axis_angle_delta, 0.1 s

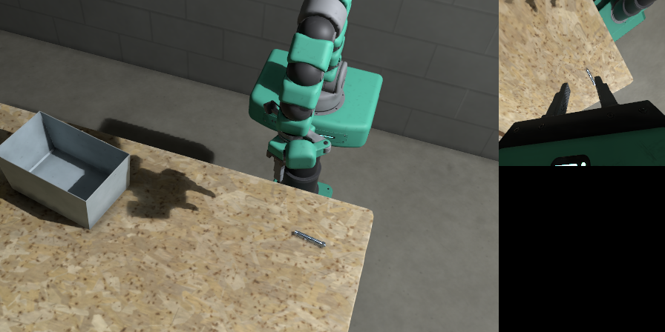R 490 20 237, -1 -1 -100, -91 41 0, 47. Camera 1334 145 1253, -62 -16 -77, -31 95 5

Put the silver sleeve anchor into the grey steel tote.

position: 0.6 3.3 -3.3; rotation: 0.06 -0.11 0.99 5.5
